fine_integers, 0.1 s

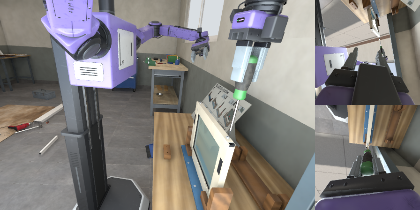R 506 -302 440, -1 0 -100, 90 44 -1, 30. L 461 220 439, -12 -85 -52, 89 -33 33, 55. Base. Camera 353 -677 496, -11 92 -37, 99 13 5
50584,-30202,44020,-16599,-26532,74,3026,46107,22014,43933,19258,10995,-7613,5510,0,0,0

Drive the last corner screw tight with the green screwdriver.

50551,-30152,44145,-6618,-30612,147,0,46074,22062,43895,19254,10993,-7615,5510,-12,2,0
